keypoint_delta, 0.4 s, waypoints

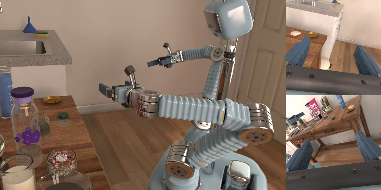R 99 392 1474, -70 7 -71, -66 32 68, 94. L -81 336 912, -53 9 84, 85 4 53, 94. Camera 1303, 2 37 93, 100 -6 0

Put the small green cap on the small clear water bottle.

R418508390514519494502497491 L395509524577493498558552553
